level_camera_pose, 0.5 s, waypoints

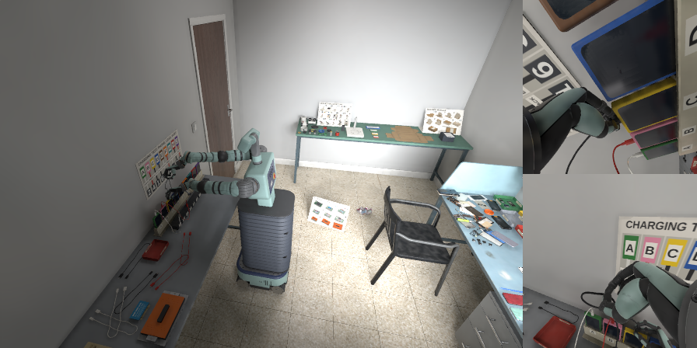R -627 966 1393, -21 71 -68, -97 -8 21, 0, tips 15 32 91, 16 43 92, 6 37 54. L -699 1200 1489, -35 30 -89, 93 25 -28, 0, tips 11 -33 104, 18 -45 106, 5 -48 105. Base. Camera 2147, -1 55 83, 100 1 0
R343741598479571432403492521000t500500500i500500500m500500500 L325800622465530411593525472000t500500500i500500500m500500500 B500500500

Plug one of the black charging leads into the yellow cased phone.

R343742598479571432403492521000t500505497i500496498m500500501 L326799624466531411593524472005t500503500i500494501m501497500
